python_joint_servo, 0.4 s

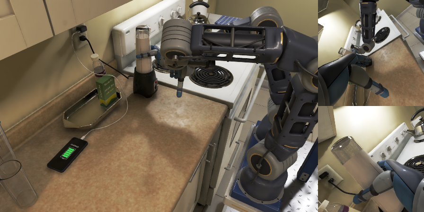R joints -11 19 5 114 38 -50 62, 814 -44 212, 91 42 0, 42 -91 0, 81, tips 13 -11 103, 18 89 104, 3 90 105, -10 90 102. L joints -25 -9 -47 96 31 88 -86, 517 190 271, 0 0 -100, -43 90 0, 81, tips 13 10 103, 18 -89 104, 3 -89 105, -11 -90 102. Torso joints 430. Camera 263 760 686, 39 -68 -63, -87 -49 -1
right.servo_j([-0.188, 0.329, 0.091, 1.983, 0.658, -0.868, 1.077])
right.gripper.move(0.081)
right.move_thumb(0.013, -0.011, 0.103)
right.move_index(0.018, 0.089, 0.104)
right.move_middle(0.003, 0.090, 0.105)
right.move_ring(-0.010, 0.090, 0.102)
left.servo_j([-0.439, -0.154, -0.812, 1.670, 0.535, 1.529, -1.501])
left.gripper.move(0.081)
left.move_thumb(0.013, 0.010, 0.103)
left.move_index(0.018, -0.089, 0.104)
left.move_middle(0.003, -0.089, 0.105)
left.move_ring(-0.011, -0.090, 0.102)
torso.move(0.430)

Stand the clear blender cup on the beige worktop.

right.servo_j([-0.190, 0.331, 0.092, 1.980, 0.661, -0.868, 1.074])
right.gripper.move(0.080)
right.move_thumb(0.013, -0.007, 0.104)
right.move_index(0.018, 0.086, 0.105)
right.move_middle(0.003, 0.087, 0.105)
right.move_ring(-0.010, 0.088, 0.102)
